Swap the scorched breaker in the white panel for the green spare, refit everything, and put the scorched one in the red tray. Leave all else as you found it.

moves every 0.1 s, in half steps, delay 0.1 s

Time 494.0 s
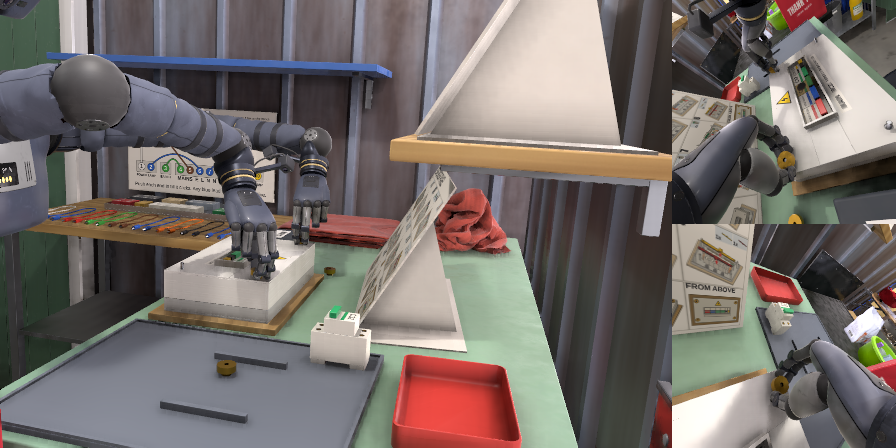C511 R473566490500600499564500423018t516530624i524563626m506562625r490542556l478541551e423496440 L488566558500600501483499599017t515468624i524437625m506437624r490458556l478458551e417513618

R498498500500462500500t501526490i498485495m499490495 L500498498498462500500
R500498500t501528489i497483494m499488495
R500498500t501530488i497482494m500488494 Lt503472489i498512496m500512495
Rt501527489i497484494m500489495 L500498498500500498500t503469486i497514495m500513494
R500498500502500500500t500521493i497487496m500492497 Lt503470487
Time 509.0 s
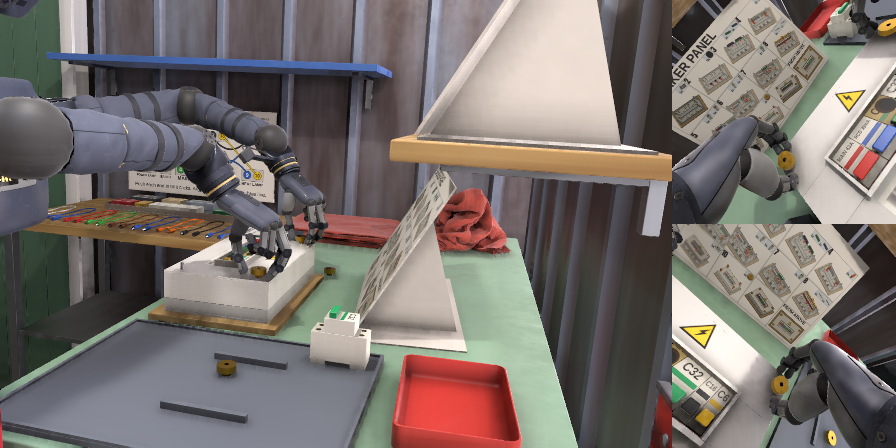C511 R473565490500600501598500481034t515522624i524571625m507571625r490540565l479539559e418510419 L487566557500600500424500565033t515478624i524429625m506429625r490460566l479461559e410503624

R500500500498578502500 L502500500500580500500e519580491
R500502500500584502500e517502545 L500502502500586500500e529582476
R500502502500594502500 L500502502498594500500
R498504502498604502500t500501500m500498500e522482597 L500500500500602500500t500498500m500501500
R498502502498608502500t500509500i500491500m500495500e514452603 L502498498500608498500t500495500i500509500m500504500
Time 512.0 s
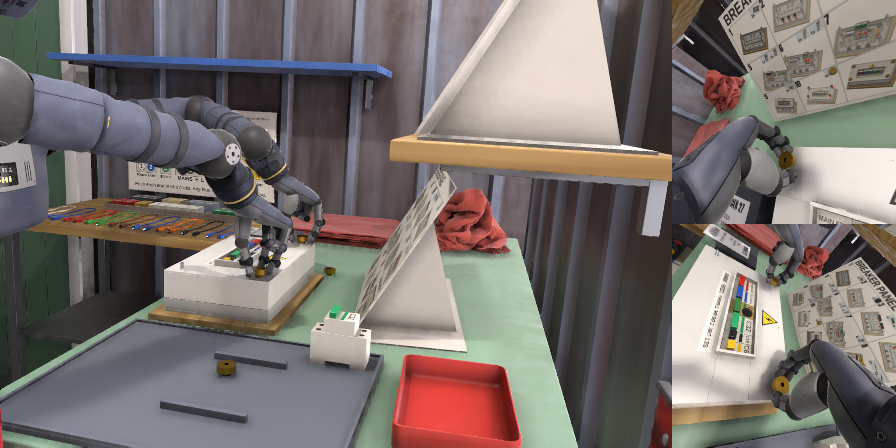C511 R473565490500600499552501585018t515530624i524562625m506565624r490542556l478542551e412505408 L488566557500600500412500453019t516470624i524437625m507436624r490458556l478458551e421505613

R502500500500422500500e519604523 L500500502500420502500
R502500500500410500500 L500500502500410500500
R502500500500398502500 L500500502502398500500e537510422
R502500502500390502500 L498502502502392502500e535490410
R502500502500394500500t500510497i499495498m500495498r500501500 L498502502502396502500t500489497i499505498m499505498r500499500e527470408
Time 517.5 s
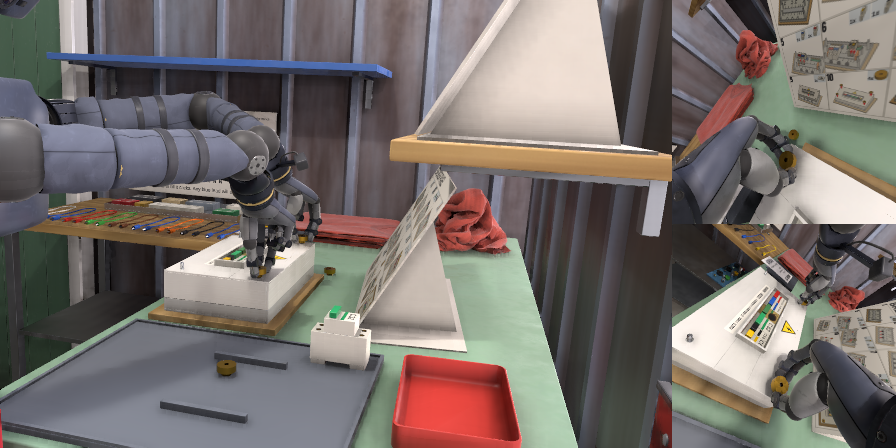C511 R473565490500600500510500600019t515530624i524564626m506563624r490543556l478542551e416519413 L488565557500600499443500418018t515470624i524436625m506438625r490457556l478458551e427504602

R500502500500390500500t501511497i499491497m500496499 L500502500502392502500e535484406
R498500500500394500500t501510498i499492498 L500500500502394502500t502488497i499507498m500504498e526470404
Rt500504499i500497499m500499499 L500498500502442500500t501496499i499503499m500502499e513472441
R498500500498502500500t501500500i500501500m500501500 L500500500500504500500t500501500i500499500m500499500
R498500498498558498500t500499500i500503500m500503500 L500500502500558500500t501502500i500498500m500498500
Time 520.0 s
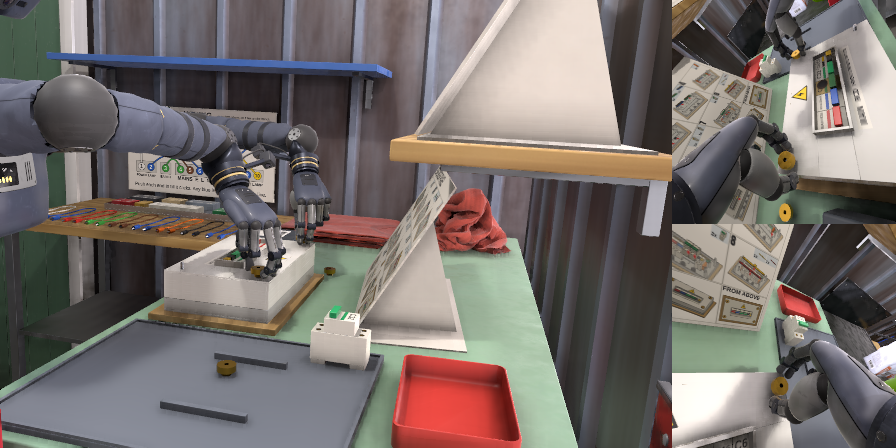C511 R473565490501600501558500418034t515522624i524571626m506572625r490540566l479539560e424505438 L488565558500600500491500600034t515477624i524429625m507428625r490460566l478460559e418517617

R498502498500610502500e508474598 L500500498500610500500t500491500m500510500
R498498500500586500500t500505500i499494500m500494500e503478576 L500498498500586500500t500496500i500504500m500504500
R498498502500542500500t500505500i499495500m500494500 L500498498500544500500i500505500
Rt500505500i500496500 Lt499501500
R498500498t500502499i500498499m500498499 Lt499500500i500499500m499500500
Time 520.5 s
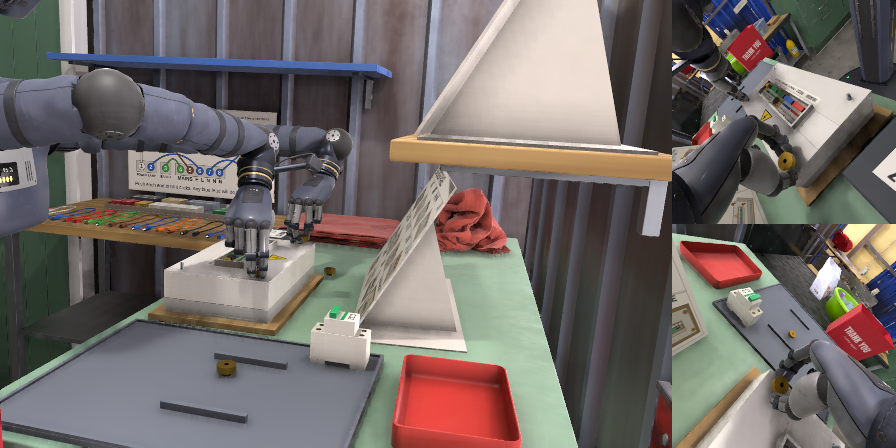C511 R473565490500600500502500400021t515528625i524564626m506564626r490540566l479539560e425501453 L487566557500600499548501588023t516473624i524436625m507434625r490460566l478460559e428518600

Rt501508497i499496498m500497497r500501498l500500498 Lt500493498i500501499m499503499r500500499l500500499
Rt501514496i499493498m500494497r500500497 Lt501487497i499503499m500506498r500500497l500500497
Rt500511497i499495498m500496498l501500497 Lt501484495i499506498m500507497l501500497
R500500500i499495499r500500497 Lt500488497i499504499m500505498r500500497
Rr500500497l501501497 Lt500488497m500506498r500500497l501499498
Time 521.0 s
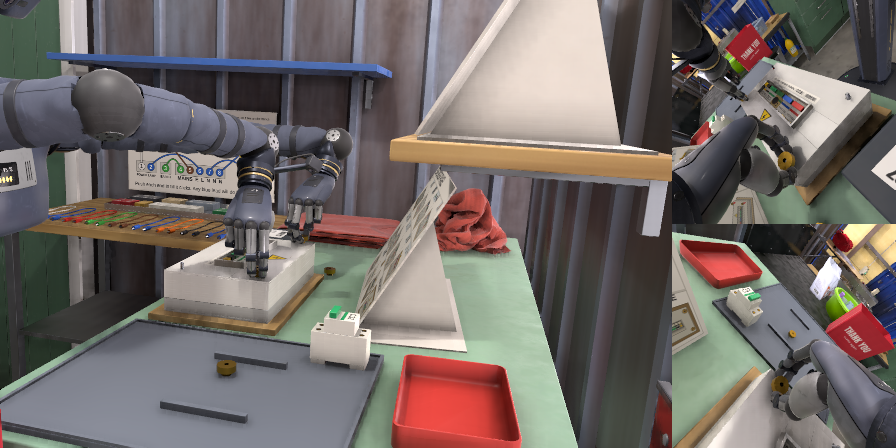C511 R473565490500600500503500400019t515529624i524563625m507564625r490540563l479539557e425501453 L488566558500600499548501588019t516470624i523437624m506436624r490460563l479460557e429517600

Li500504499m500507498l501500498
Rr500500497l500500498 Lt500486496i500505499r500500497l500500498
Ri499494498l500500498 Lr500500497l500500498
R500500500500494500500 L500498498502492500500l500500498
R500500498500454500500t501509498i499495499r500501497l500501498 L500498498502454500500t500488497i499503499m499506498r500499497l500499498
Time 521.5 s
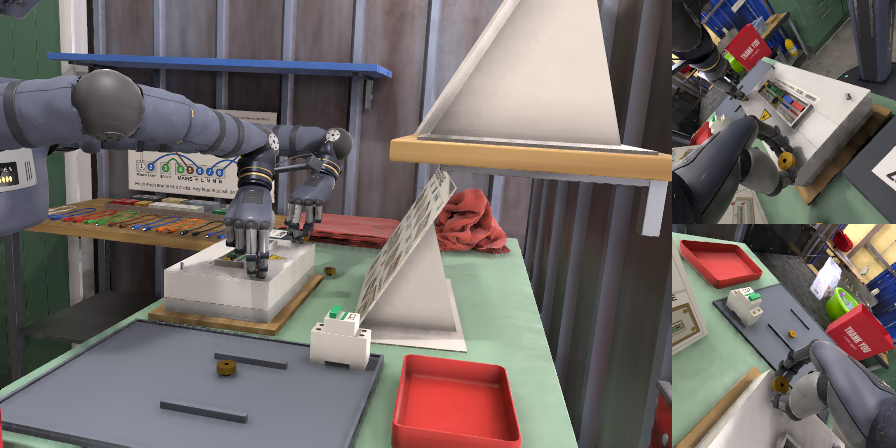C511 R473565490500600500504500400019t515529624i524563625m506564625r490540559l479540553e425501453 L488566557500600500546500589018t516470624i524438625m507436625r490460559l479460553e428517600

R500498498500412500500t501508498m500496499l500501498e490466440 L500498500500412498500t500489497i499502499m499505498l500499498
R498498500500394500500i500496499 L500498500500392498500t500490498m499505499
R498500500500394500500t500509498r500501499l500501499 L500498500500392500500t500491498m500505499r499499499l500499499
R500500498500402500500t499508498e477478421 L502498498498402500500t500492498e448478563
R500498500500412500500 L500498500498412498500i500502500m500505498r500498499
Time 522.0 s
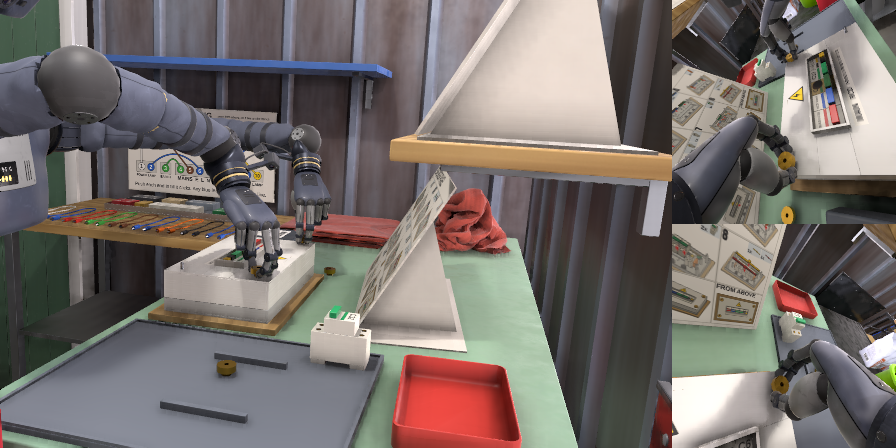C511 R473565490500600500579500439019t516529624i524563625m507564625r490541557l478541551e421494434 L488565557500600501462499592019t516471624i523437624m506436625r490459556l478458551e414515622

R500498502500418500500r500502499 L500500502498418498500
R500500500500422500500e476500433 L500500502500420500500t500492498
R500500500500424500500 L500500502500422502500e490464507
R500498500500424500500 L500500502500422500500
R500498500502424500500 L500500500500422500500t500493498
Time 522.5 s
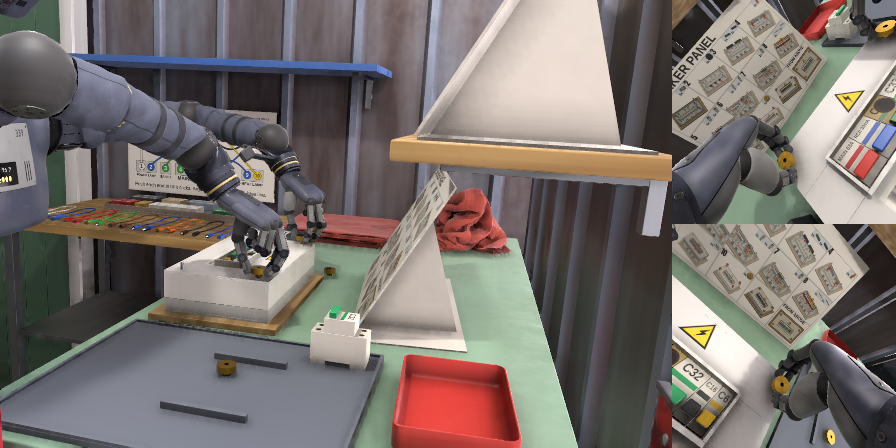C511 R473565490500600499600500508019t515529624i524563625m507564625r490543556l478542551e415494418 L487565557500600500410500544019t516470624i524436625m506435625r490457556l478458551e410508626

R500500500502422500500t501507499e475502457 L500500502500420500500e523484479
R500500498500422500500 L500500502500420500500
R500498500500426500500 L500498502500424500500
R500500500500430500500 L500500502500428500500
R500500500500430500500 L500500500502430500500e535490454
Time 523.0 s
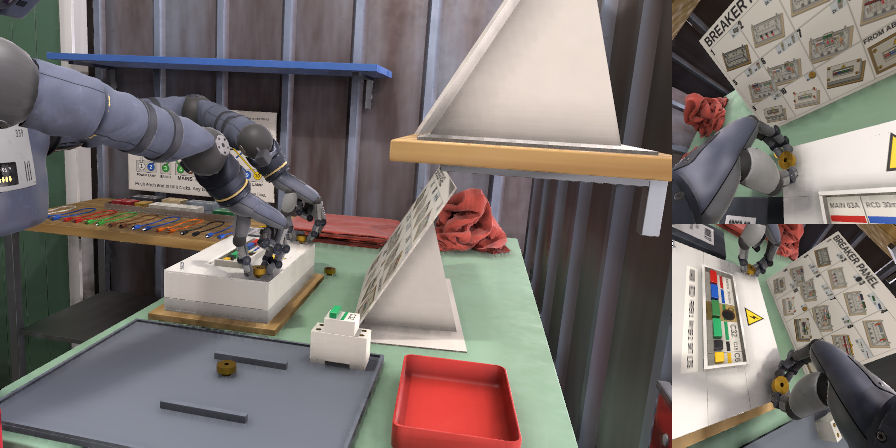C511 R473565490500600500572500569019t515529624i524563625m507564625r490543556l478542551e411498409 L488565557500600499403500476019t517470624i524436625m506436625r490457556l478458551e417505618

R500498502500428500500e505582488 L500500502502428502500t498494498
R500498500500424500500e514606503 L500498502500424502500
R500502498500420500500t502508497i499497499m500497499 L500500502500420500500
R500502500500410500500 L500500502502412500500e538504430
R500500502500400500500 L498500502502402502500e539502418
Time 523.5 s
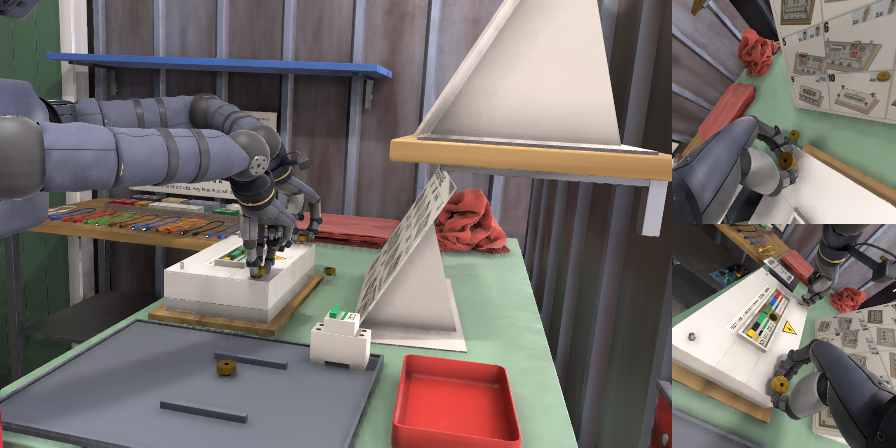C511 R473565490500600500508500600019t516529624i524563625m507564625r490543556l478542551e416517413 L488565557500600499444500417019t516471624i524437625m506437625r490457556l478458551e427505602

R500500500500392500500 L498500500502394502500e535486408
R500500500500394498500 L498500500502396502500t498492498m500503499e526468404
R498496502498428498500 L498494500500430500500e514470435
R498494500 L498492500500472498500
R498490500498494500500 L498490500e499482490
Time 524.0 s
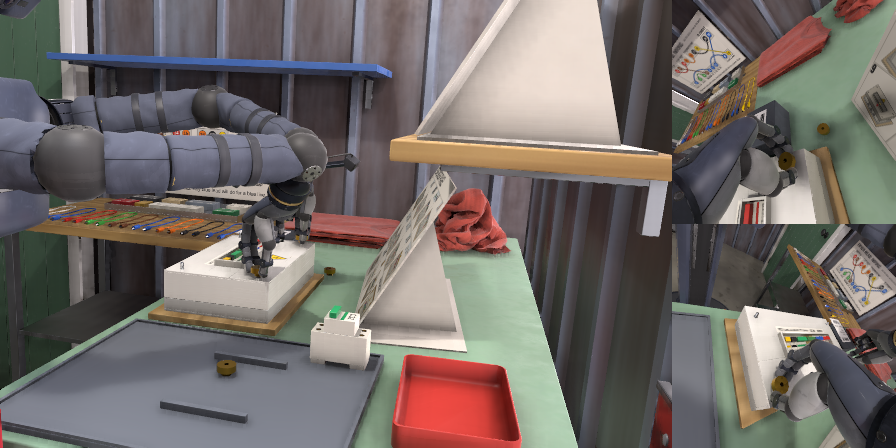C511 R473565490500600501442499581019t516529624i524563625m507564625r490543556l478542551e423518433 L488565557500600500511500401019t516471624i524437625m506436625r490457556l478458551e432500584

R498486500t499504499i499497499m500498499 L498486500e498478494
R500482500r499499501l501500501 L498480500e496482500
R500478500r500499502 L498480500e496488502
R500478500 L500480500
R498480500 L500480500
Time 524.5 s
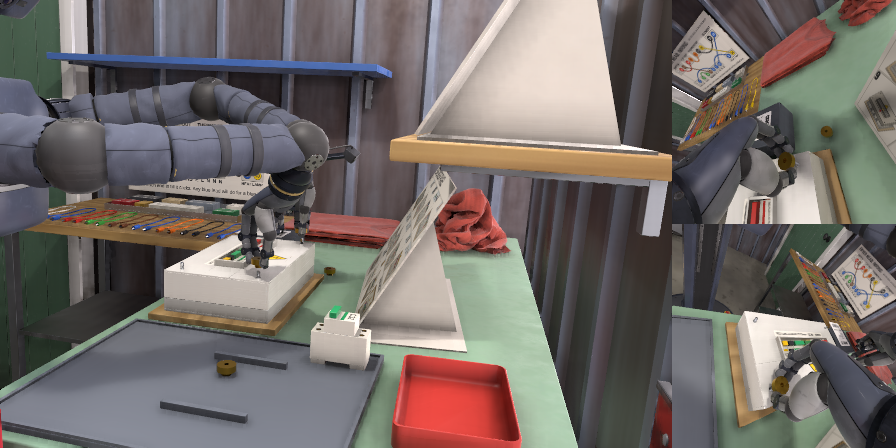C511 R473560490500600500441499581020t515529624i524563625m507565625r490542557l479542552e424516433 L488560557500600500510500401019t515471624i524437625m506436625r490457556l478458551e432496584

R500486500 L500484500
R500490500 L500488500
R500494500l500499501
hold
hold
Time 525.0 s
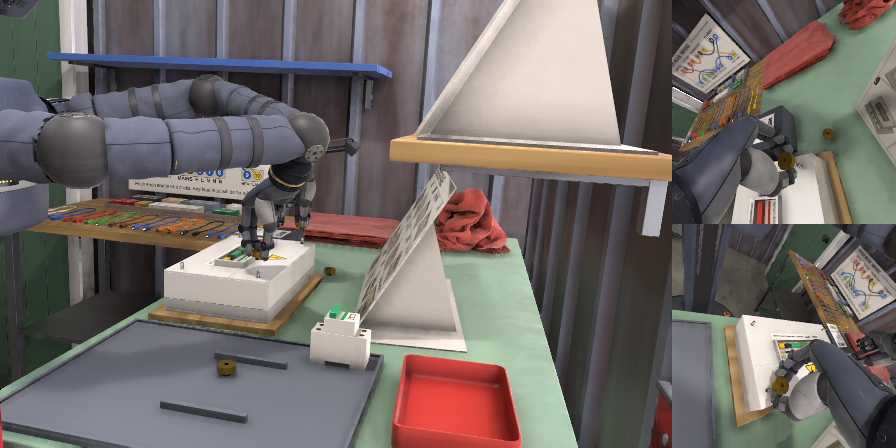C511 R473558490500600500441500581020t515529624i523563625m507565625r490542558l478541553e424515433 L488558557500600500510500401019t515471624i524437625m506436625r490457556l478458551e431495584

R497500484500512500500 L504500506500510500500t501493499m500505498
R496500466500528500500 L509498515500524500500
R492498438500550500500 L516496531500546500500t501494499
R489498417500568500500i500498500r500500501 L523496543500564500500e476480562
R486498401500580500500 L529496552500578500500r499500501
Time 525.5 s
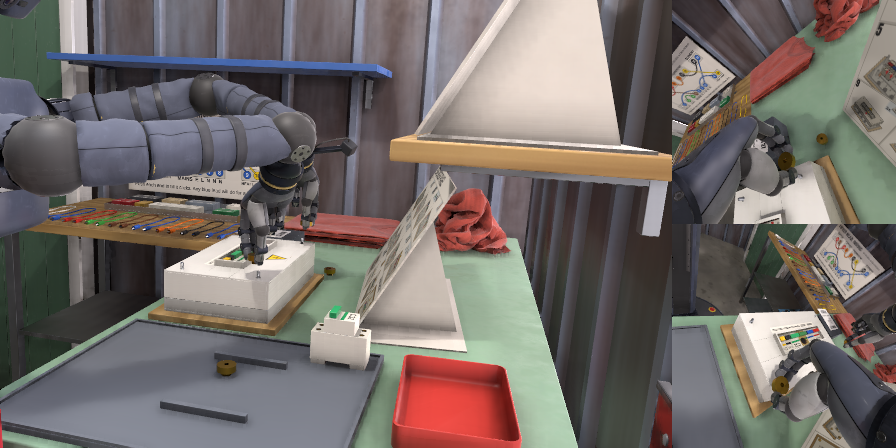C511 R472558479500600500471500596020t515529624i524563625m507565625r490542558l478541553e417516415 L491558563500600500479500402019t516471624i524437625m506436625r490457556l478458551e428493592

R486496397500584500500t501505499 L531496556500586500500
R486496395502586500500t501506499i499497499m499497499r499500500e407490389 L534500558498588500500
R486498395502588500500r499500499e402484404 L534504558498588498500
R486498395500588500500l500501499 L531514552498590498500
R488502395500588500500t500506499m500497499 L527526546500590498500e454528571
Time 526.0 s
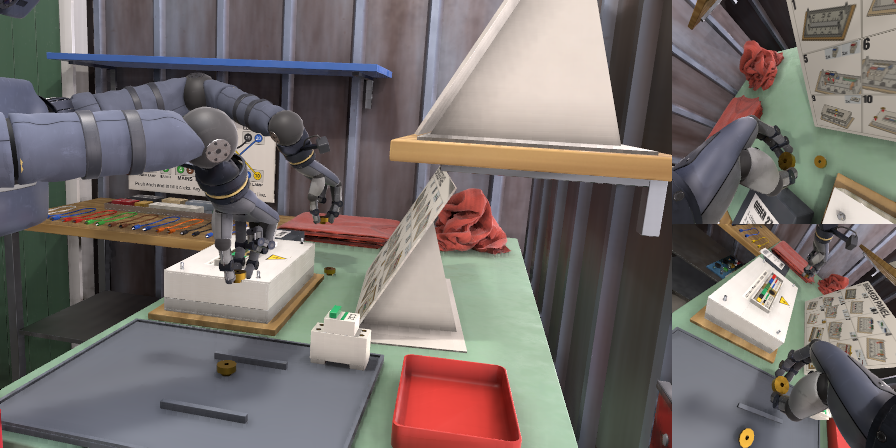C511 R469557450500600500549500587020t516529624i523563625m506565625r490542558l478541553e392514387 L500559578499600500415499447019t516471624i524437625m506436625r490457557l478458551e417495615

R488516401500588500500 L522540539500588498500e461534556
R489532411500586500500 L520552533498584498500e471542544
R491552422500582500500 L516564527498572498500e484546529
R494570436500574500500 L513572521498556498500e495546514
R495584454500556500500 L509576513498534498500e506540502
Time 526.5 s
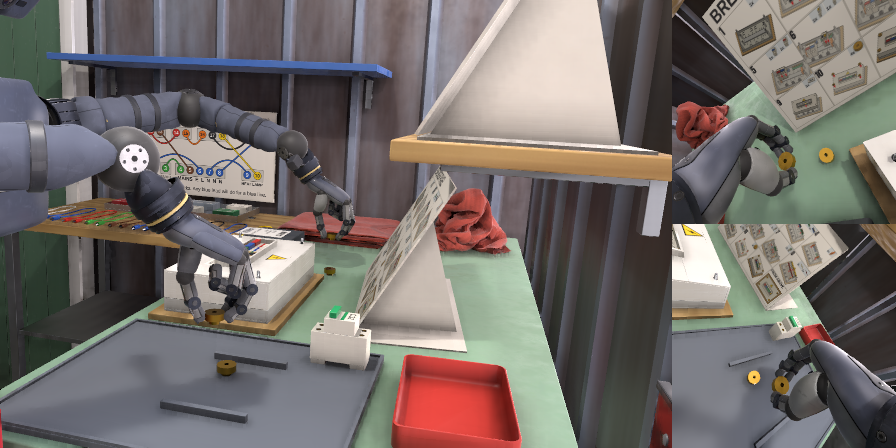C511 R466568428500600500595500530020t515529624i523563625m506565625r490542558l478541552e375514377 L504573586500600501401500514019t516471624i524437625m506436625r490457557l478458551e411505624

R496586472500536500500 L504572506498516500500
R499572486500516500500 L502558502
R498554496 L500542500
R498532500 L500524500500500498500
R500514502 L500510500
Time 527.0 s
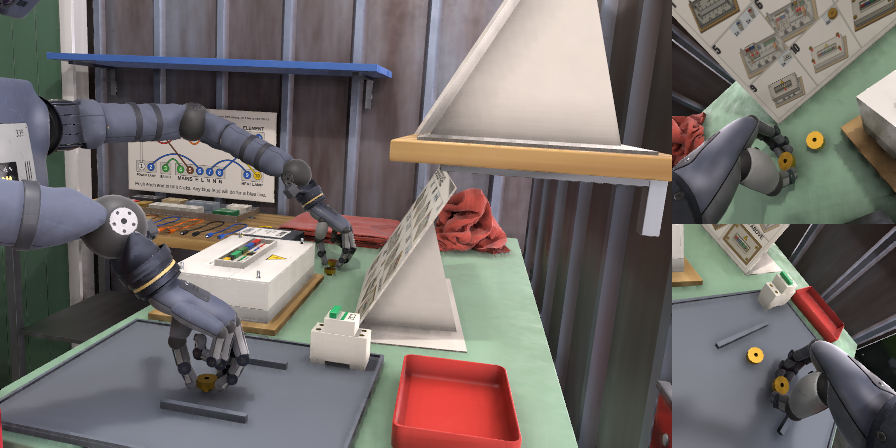C511 R466585424500600500599500514020t515529624i523563625m506565625r490542558l478541552e375519377 L505587587500600500402500521019t516471624i524437625m506436625r490457557l478458551e413511623

R500504500500502500500 L498502500
Rt499504499m500498499 L498502500t500496499i500501500m500503499l500500501
R498500498t500501500i500499500m500499500 L500502498t500499500m500501500l500500501
R500500500t500499500i500501500m500501500 L500500500t500501500i500499500m500499500l500500499
Rt500498500i500503500m500502500 Lt500502500i500498500m500498500l500500499
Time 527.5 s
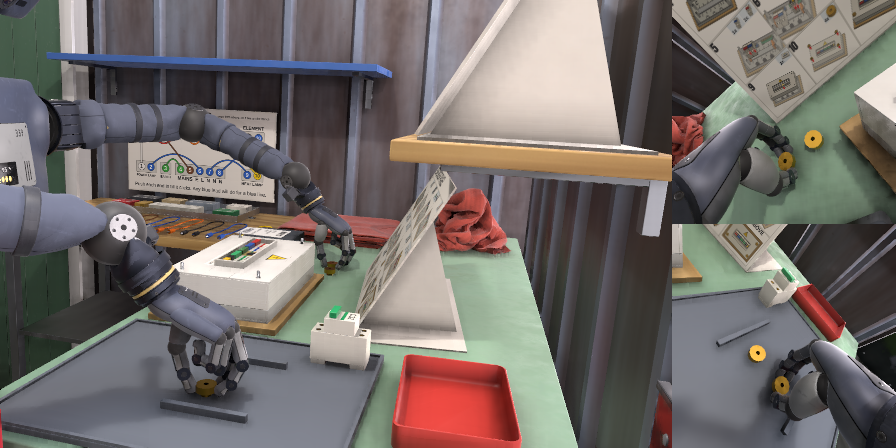C511 R466585424500600500599500513021t515528624i523564625m506565625r490542558l478541552e375519377 L505587587500600500402500521021t515472625i524437625m506435625r489457557l478458552e413512623

Rt500497500i500504500m500504500 Lt500503500i500496500m500496500
Rt500496500i500505500m500505500 Lt500504500i500495500m500495500
Rt500496500i500505500r500500502l500499502 Lt500504500i500495500m500495500r500500502l500500503
Rm500503500l501497503 Lt500504500i500496500r501503504l501502505
Rr500498506l500499503 Lr501503504l502503505
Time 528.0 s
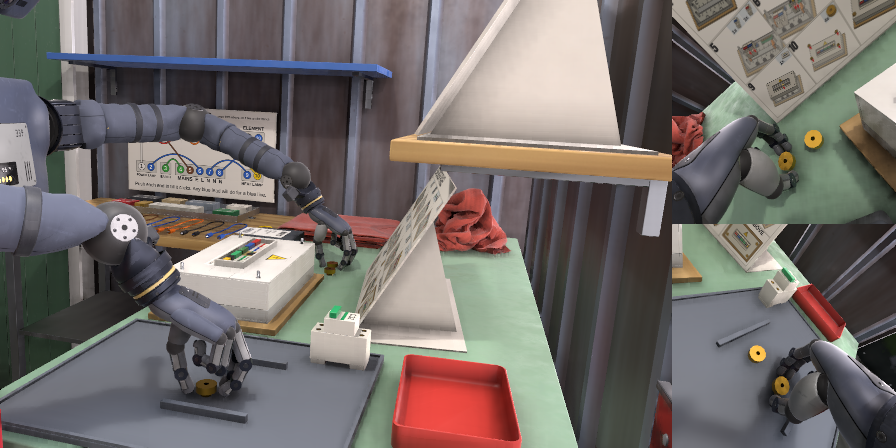C511 R466585424500600500599500513032t515523624i523570625m506571625r490542559l478540554e376519377 L505587587500600500402500521032t515477624i524430625m506429625r490458559l478459553e413512623

Ri500501500 Lr500501502l501502504
Rr500499505l500500502 Lr500500502l500500503
Lr500500502l500500503
Rl501500502
Rr500500501l501500502 Lr500500502
Lr500500502
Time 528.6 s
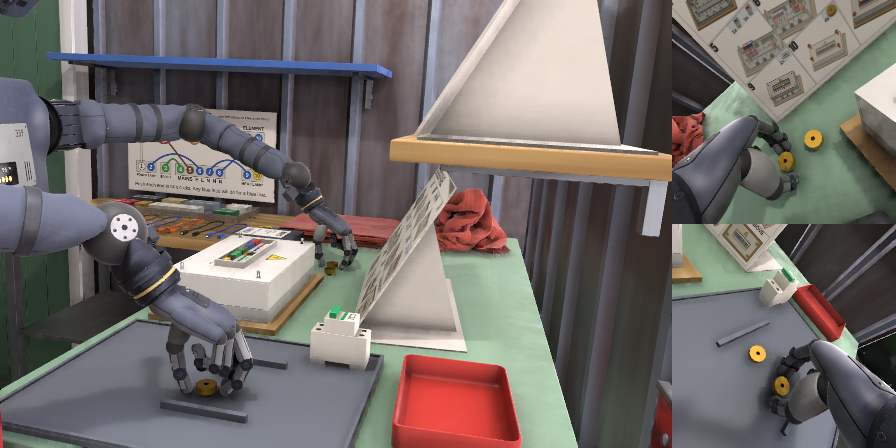C511 R466585424500600500599500513033t515523624i523571625m506571625r490540566l479540558e376519378 L505587587500600500402500521034t515478624i524429625m506429625r490460564l478461559e413512623

Lr500500502
R500494500l500500501 L500494500r500500502
R500486500 L500486500
R500466500 L500466500
R498446500t500498500i500501500m500501500 L500446500t500498500
R498420502500502500500 L498420500t500499500e490464507
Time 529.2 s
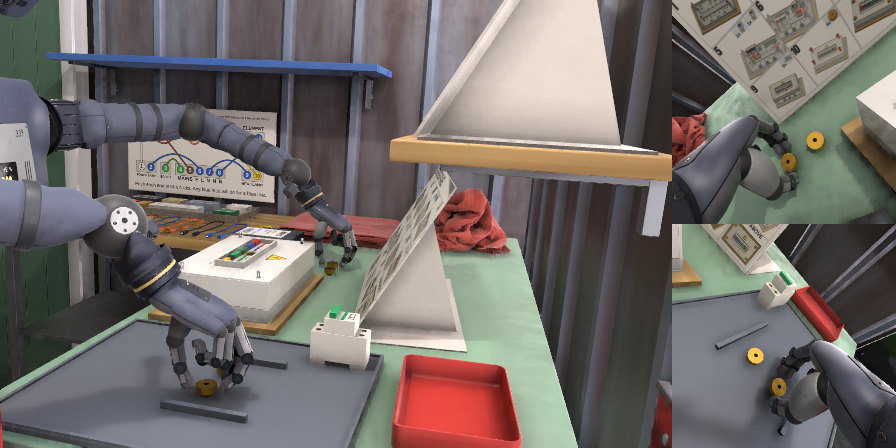C511 R466580424500600500599500513033t515523624i523571625m506571625r490540566l478539559e375518377 L505582587500600500402500521034t515478624i524429625m506429625r490460566l479461559e411509624

R498404506500506500500t500497500i500503500m500502500 L494404500
R500406526500508500500i500502500e510466505 L480404499t500495499i499502500m500502500r500500499l500500499
R501418548500508500500t500497500i500503500m500503500 L462418500t500499500i500502500r499500500l500500501
R500438574500508500500 L436438500t500496500l501500500
R500456594500510500500t500497500i500503500m500503500 L412460501t499500500i500501500m500501500r500500501
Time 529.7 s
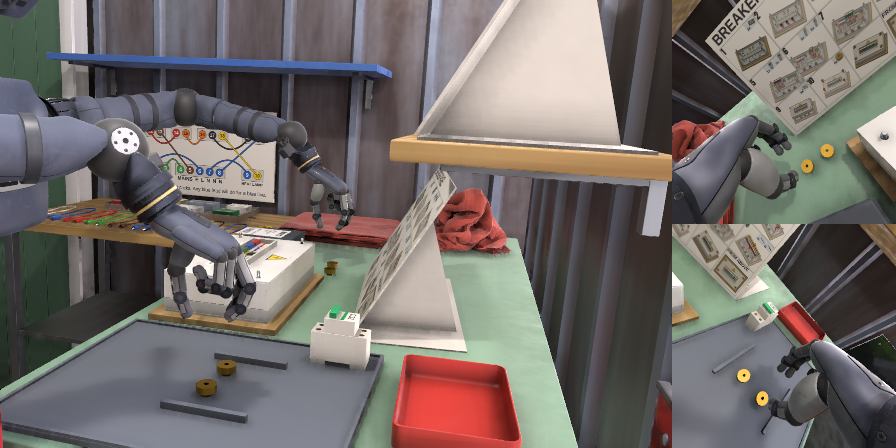C511 R466558431500600500600500508040t515519624i523575625m506574625r490540566l478539559e379510379 L499560587501600500402501521029t515475624i524431625m506430625r490460566l478461559e403501630

R498474606500510502500 L396480500t500497500i500501500m500502500r501500500
R499486610500510500500t500497500i500503500m500503500e575478548 L392490498t500501500i500501500e423514549
R497496610500510500500 L394498496t500497500i500501500r500500499e426516540
R497498610500508500500t500497500i500503500m500503500 L402500498t500501500i500499500m500499500r499500500
R499498612500508500500 L424502499i500501500m500500501l500500501
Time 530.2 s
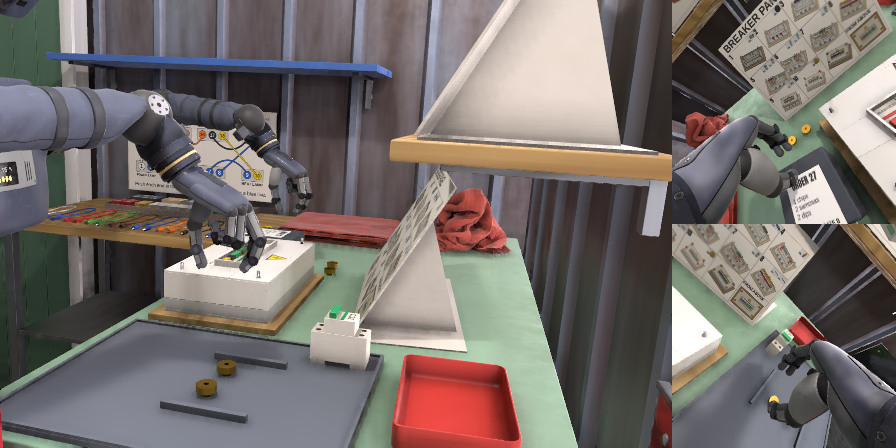C511 R465553459500600500600500498048t514516624i524578625m506578625r490540566l478539559e398506392 L472556586501600500402501521025t515473624i524432625m506432625r490460566l479461559e383505642

R499498612500510500500t501497500i500503500m500503500e577484584 L450502499
R501500612500510500500e571486588 L476502499m500501500
R501498612500508500500t500497500i500503500m500503500e566486596
R499498612500508500500e558490599
R499498612500510500500t500497500i500503500m500503500e552492607 L500500500
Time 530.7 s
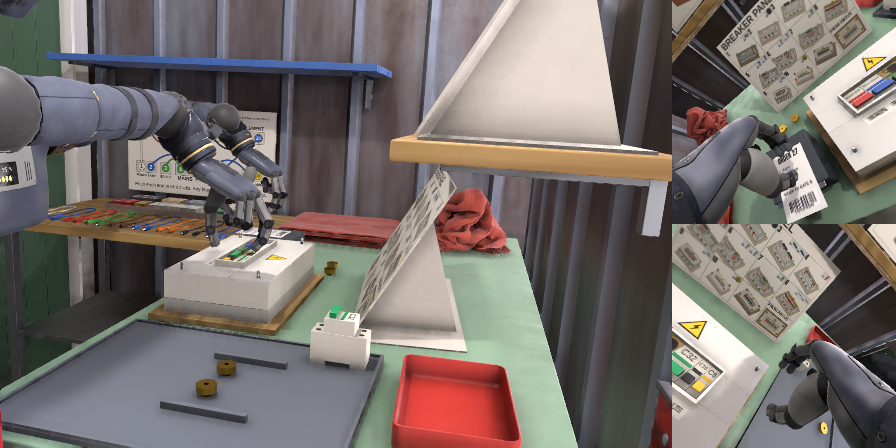C511 R464552489500600500600500490055t515512624i524582625m506582625r490540566l478539559e416502417 L463556586500600500402500521026t515474624i524433625m506433625r490460566l479461560e378507644

R497498612500510500500e545496612
R497498612500508500500t500497500i500503500m500503500e535492612
R498500608500508500500
R500498598500508498500t500498500
R498498574502506498500
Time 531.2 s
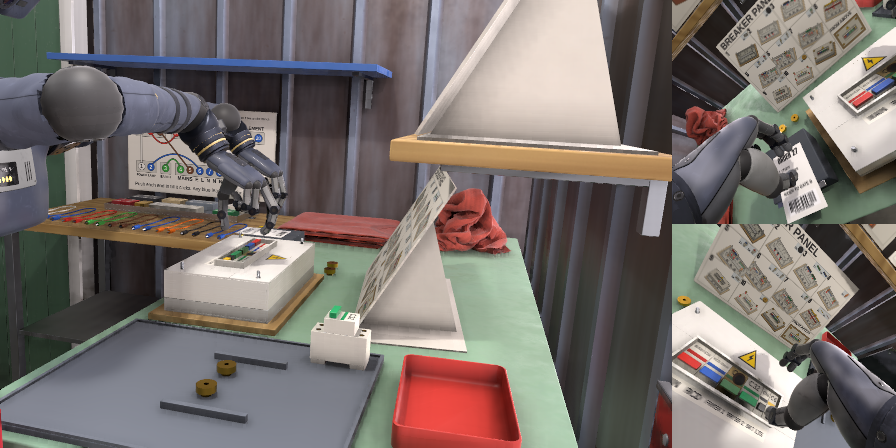C511 R463552519499600499598500482062t515508624i524586625m506586625r490540566l478539559e425501446 L463556586500600500402500521026t515474624i524433625m506433625r490460566l479461560e378507644

R497498548502504500500
R499500522
hold
hold
hold
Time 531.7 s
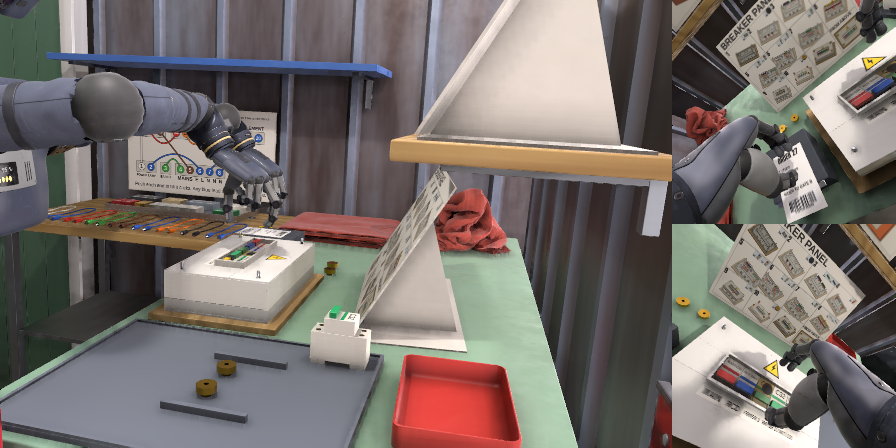C511 R463552528500600500598500479063t515508624i524586625m506586625r490540566l478539559e425502453 L463556586500600500402500521026t515474624i524433625m506433625r490460566l479461560e378507644

hold
hold
R498508500
R498522498
R500538498
R500550498e502518500
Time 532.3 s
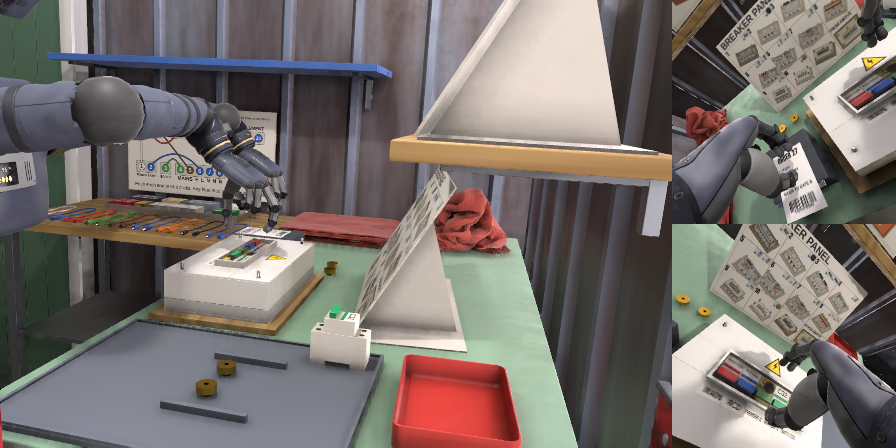C511 R463556527500600500598500479063t515508624i524586625m506586625r490540566l478539559e426504452 L463556586500600500402500521026t515474624i524433625m506433625r490460566l479461560e378507644

R500552500
R500544500
R498528500
R498516500
hold
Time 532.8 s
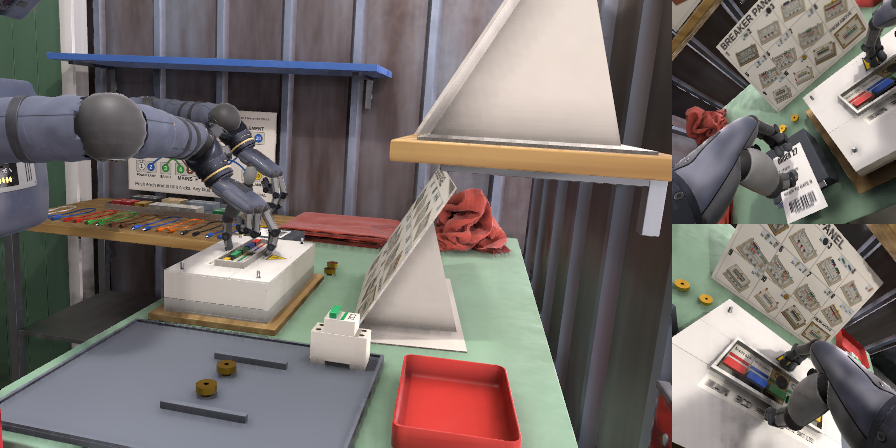C511 R463566528500600500598500479063t515508624i524586625m506586625r490540566l478539559e426509453 L463556586500600500402500521026t515474624i524433625m506433625r490460566l479461560e378507644

hold
Rt500505500i500496500m500496500
Rt500506500i500495500m500495500
Ri500495500m500495500
Rt500505500i500495500m500495500
Rt500500501i500499500m500499500
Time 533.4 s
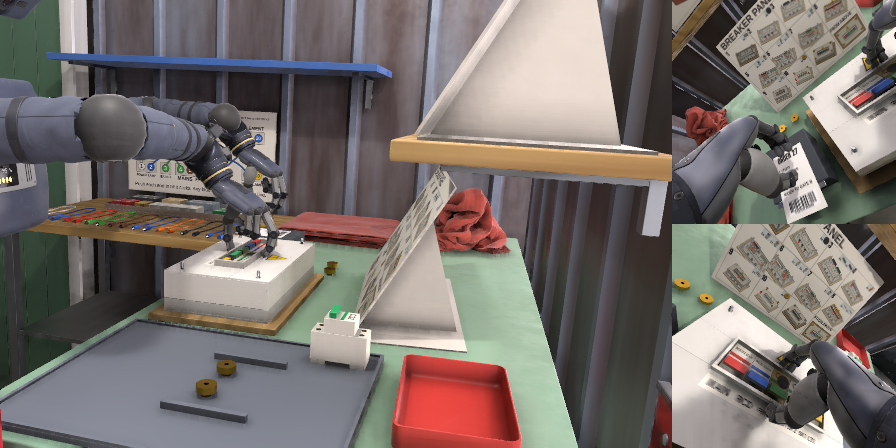C511 R463566528500600500598500479054t515513625i524581625m506581625r490540566l478539559e426509453 L463556586500600500402500521026t515474624i524433625m506433625r490460566l479461560e378507644

Rt500507500i500497500m500497500r500500499
Rt501516498i499493499m500493498r500500497l501500497
Rt501521496i499490499m500491498
Rm500491498r500500497 L500500500
Rt501521496i499488499m500489498r500500497l501501498
Rl501501498
Rr500500497l500500498
Rr500501497l500500498
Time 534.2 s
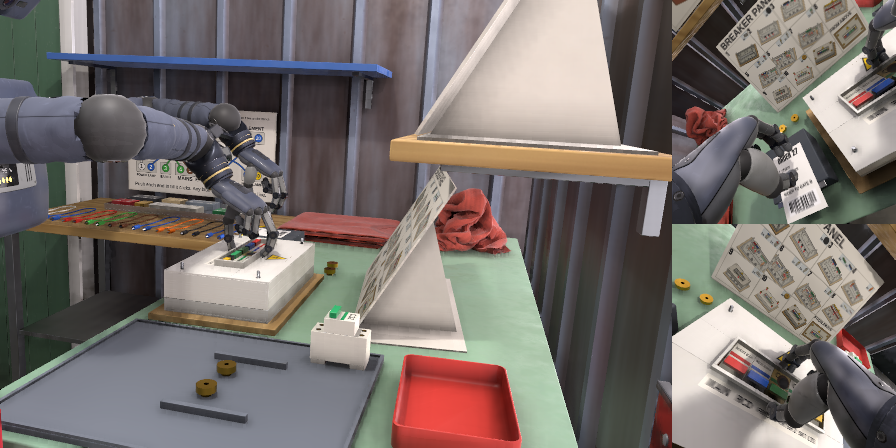C511 R463566528500600500598500479051t515515624i523580625m506580625r490540561l479540555e426509453 L463556586500600500402500521026t515474624i524433625m506433625r490460566l479461560e378507644

hold
Rr500501497l500501498
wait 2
R500496500r500501499l500501499
R500490500
R500484500
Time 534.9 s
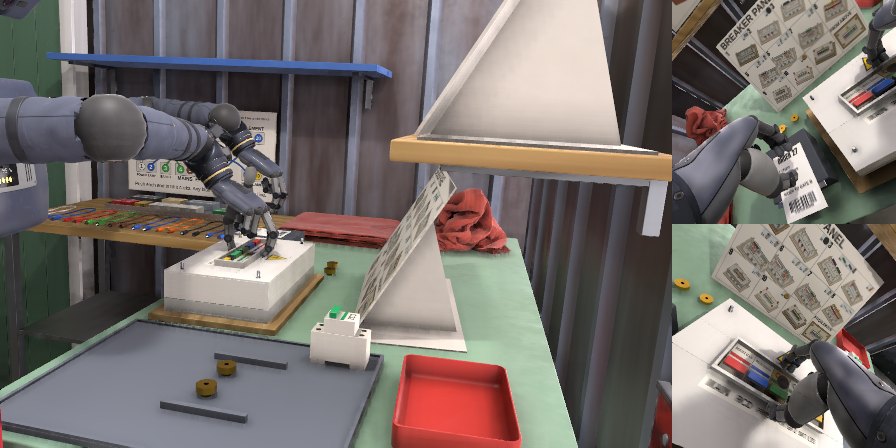C511 R463566528500600500598500479051t515514624i523580626m506580625r490541557l478542552e426509453 L463556586500600500402500521026t515474624i524433625m506433625r490460566l479461560e378508644

R500472498r500501499
R500462498
R498448500
R498438500
R500434500e494460500
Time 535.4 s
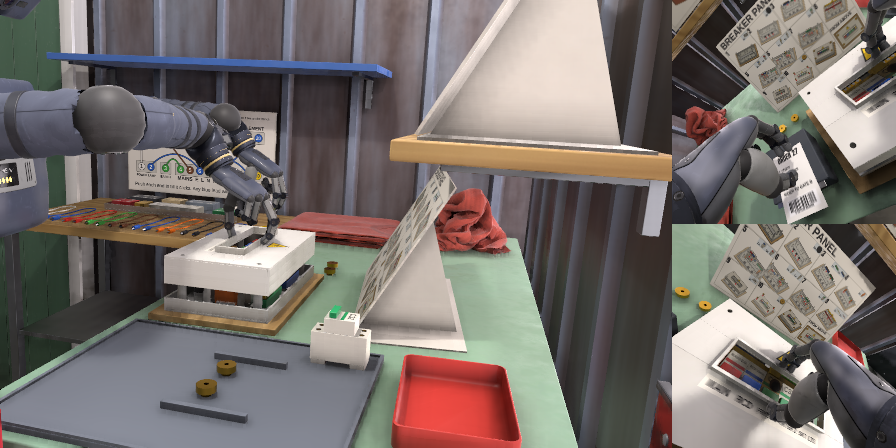C511 R463557528500600500598500479051t515515624i523580626m506580625r490542556l478542551e425504452 L463556586500600500402500521026t515474624i524433625m506433625r490460566l479461560e378507644

R500438500
R500450500
R500468498
R498484500
hold
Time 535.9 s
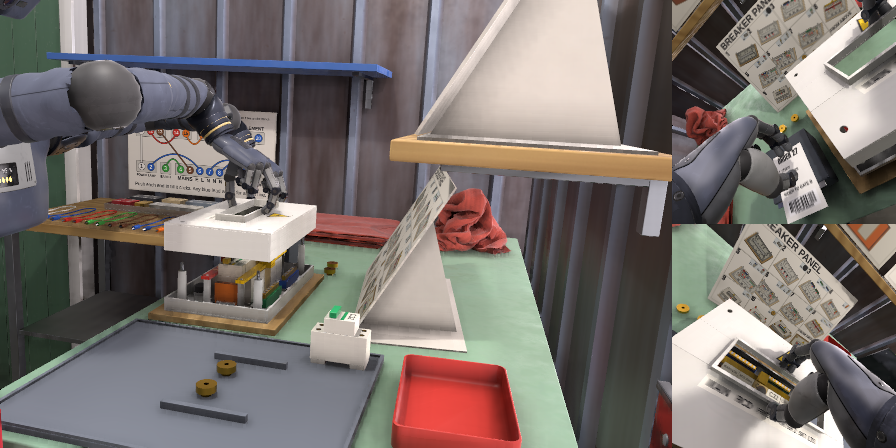C511 R463545527500600500598500479051t515515624i523580626m506580625r490542556l478542551e424498452 L463556586500600500402500521026t515474624i524433625m506433625r490460566l479461560e378507644

hold
hold
R497498488
R493500476
R485498457500502500500
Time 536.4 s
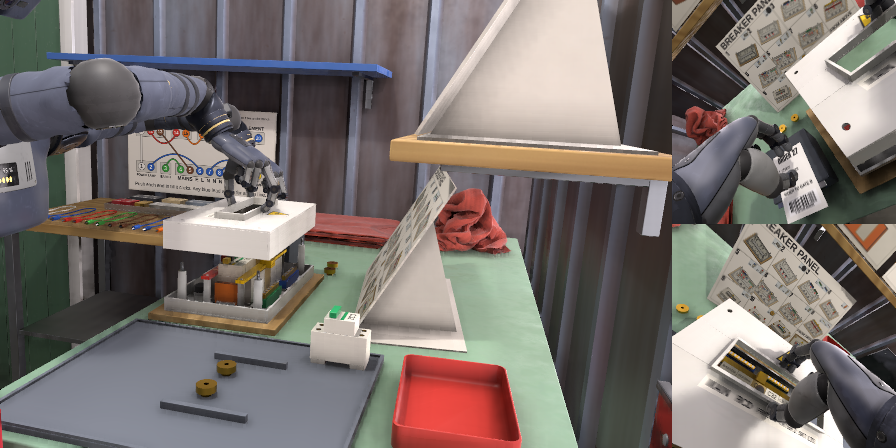C511 R462545525500600500598500479051t515515624i523580626m506580625r490542556l478542551e424498450 L463556586500600500402500521026t515474624i524433625m506433625r490460566l479461560e378507644

R478498441
R473498423
R469500412e483498413
R466500404e474496403
R466500402e468500404
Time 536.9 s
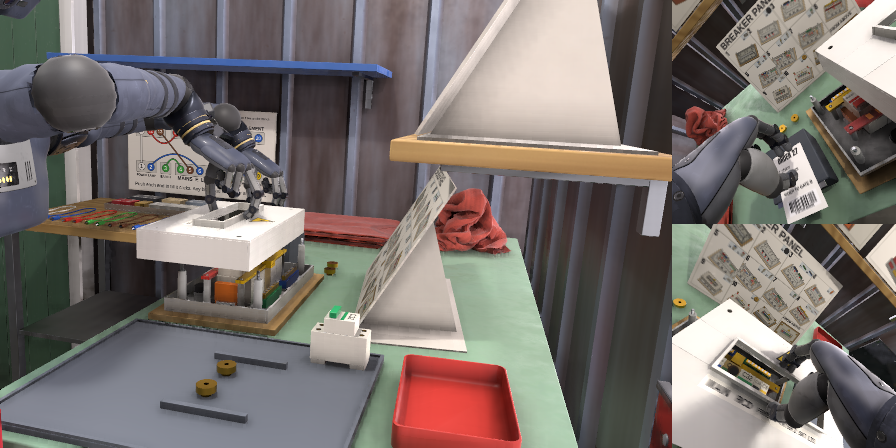C511 R456545505500600500598500478051t515515624i523580626m506580625r490542556l478542551e421498430 L463556586500600500402500521026t515474624i524433625m506433625r490460566l479461560e378507644

R466500402500500502500e460502402
R466498404
R466498404
R466500402
R466500402t503521497i500489499
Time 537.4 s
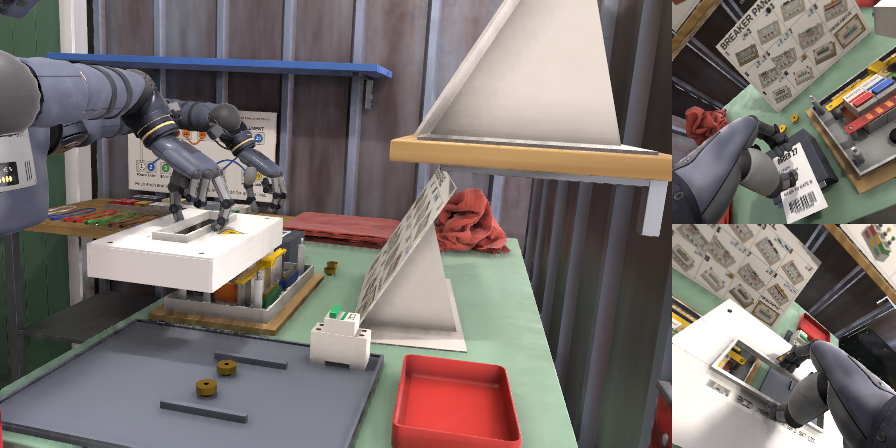C511 R446545476500600501598500478051t515515624i523580626m506580625r490542556l478542551e408500404 L463556586500600500402500521026t515474624i524433625m506433625r490460566l479461560e378507644

R466500404500502502500e423510414
R466504406e415510419
R468508408
R471520414
R473532421
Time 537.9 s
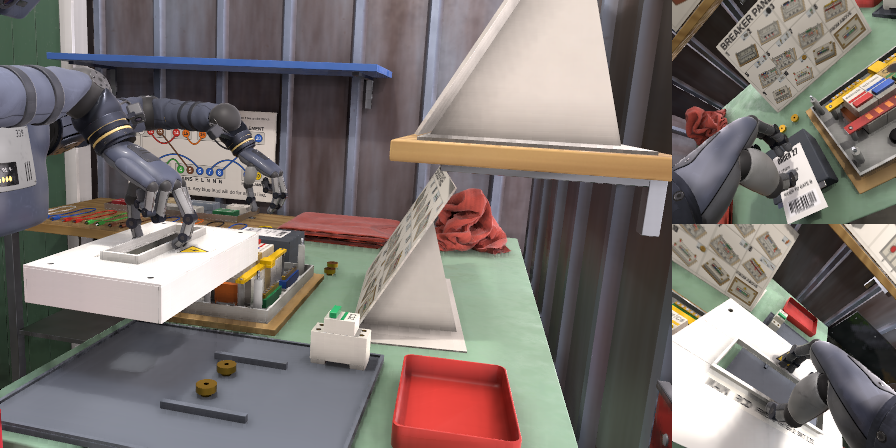C511 R439548454499600501597501478051t516514625i524580626m507580625r490542556l478542551e386505383 L463556586500600500402500521026t515474624i524433625m506433625r490460566l479461560e378507644

R476546431
R479554443
R483562457t500521496
R490562471
R493558482
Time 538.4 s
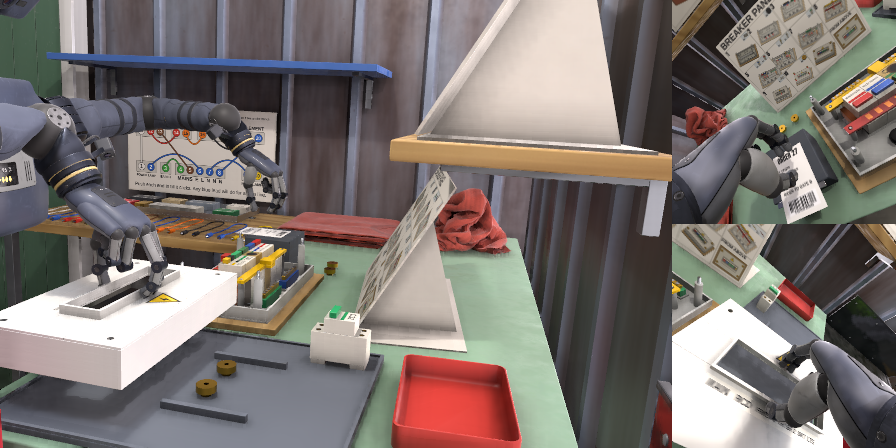C511 R434563440499600501597501478051t516514625i524580626m507580625r490542556l478542551e369513375 L463556586500600500402500521026t515474624i524433625m506433625r490460566l479461560e378507644

R496550492
R498538498
R500526500e502504500
R500514502e502496498
R500506502
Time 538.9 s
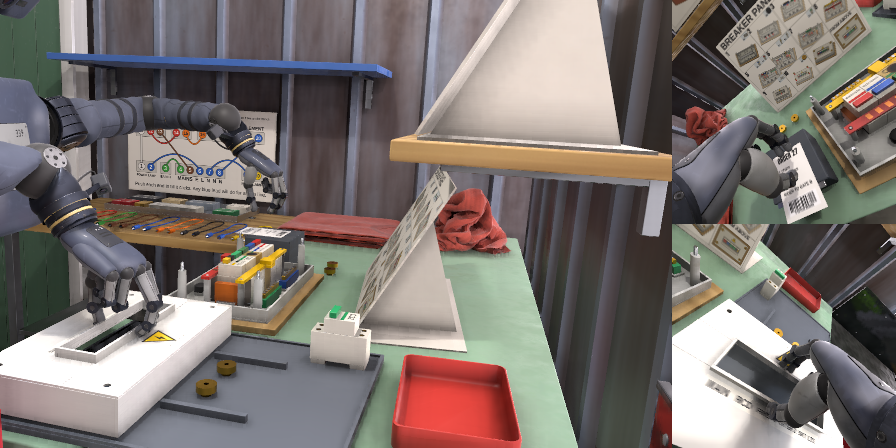C511 R434573439499600501597501478051t515514625i524580626m507580625r490542556l478542551e368516375 L463556586500600500402500521026t515474624i524433625m506433625r490460566l479461560e378507644

hold
R500502500t501516498i499492499m499492499
Rt500505500i500497500m500497500
Rt500499500i500501500m500501500
Rt500498500i500502500m500502500
Rt500497500i500504500m500503500
Rt500496500i500504500m500504500
Rt500489500i500508500m500508500r500500503l501498502
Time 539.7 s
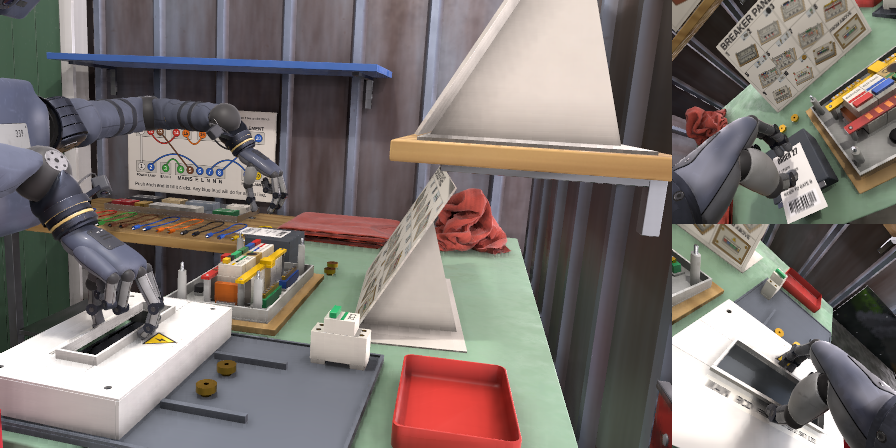C511 R434573439499600501597501478057t515511625i524584626m506584626r490542556l478542551e368516375 L463556586500600500402500521026t515474624i524433625m506433625r490460566l479461560e378507644

Rt500488500r500499504l500499502
Rt500489499r500498507l501498505
Rm500503500r500500504l500499504
Rt500501500r500500504
Rt500504501m500502500r500500502l500500502
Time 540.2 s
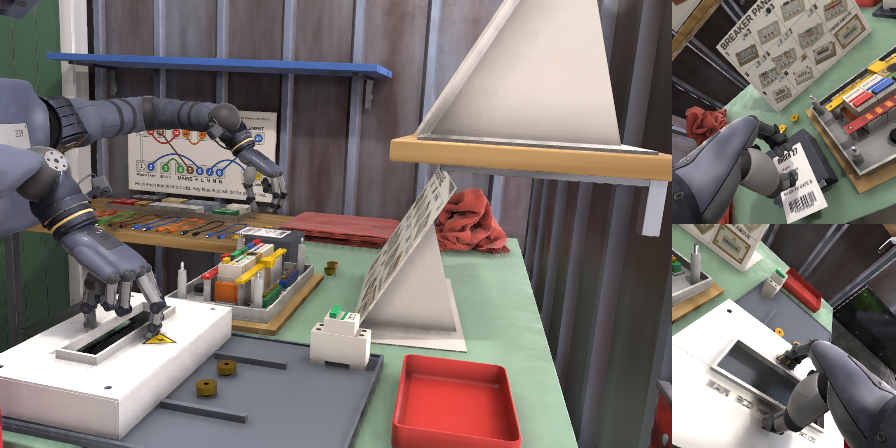C511 R434573439499600501597501478076t515499624i524590626m506590625r490541563l478539556e368516375 L463556586500600500402500521026t515474624i524433625m506433625r490460566l479461560e378507644

hold
Rt500503500m500502500r500500502l500500502
Rt500505500i499498500m500497500r500499502l501500502
R500500498502500500500t501513500i499495500m500493499r500500499l501500499
Rt501520500i499490500m500489499r500500497l501500497
R500500500t501515500i500494500m500494500
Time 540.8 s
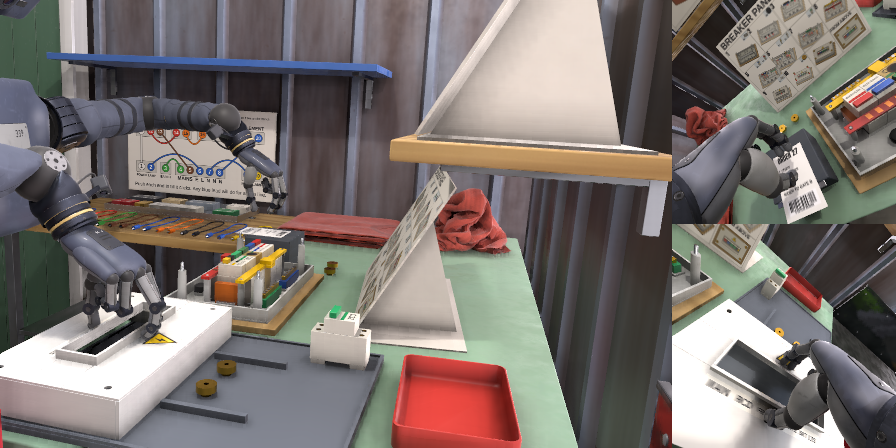C511 R434573439499600502597502477058t515511625i523585626m506584625r490541564l479540557e367516374 L463556586500600500402500521026t515474624i524433625m506433625r490460566l479461560e378507644

R502494502t500491500i500505500m500506501r500500502l500500502 L500500496
R502482504t499489499i500505499m500505500r500500502l500499502 L499502490
R505464516t499487499i500505500m500505500l500500502 L499502482
R508450534t500500499i500497500m500497500r500500501l500500502 L497502476
R513442557498500498500t500505500i500498500m500497500l500500501 L498502468500500498500
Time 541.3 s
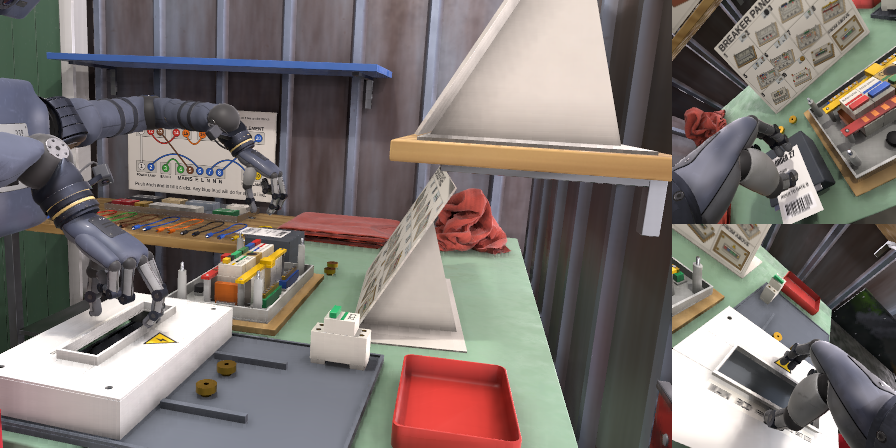C511 R435566442499600502597501478070t515503624i523588626m506588625r490541565l479539559e371514376 L463556582500600500402500521026t515474624i524433625m506433625r490460566l479461560e380506643

R519446577t500504500l500500501 L498504462
R524462593498500498500t500506500i500496500m500495500e610474560 L497506454500500498500
R526480601t500505500i500495500m500495500e612478571 L497506448
R526492605500498498500t500505500m500495500e607486584 L497504444498502498500
R528500607500498496500t500508500i500492500m500495500e600490594 L497504446498502496500
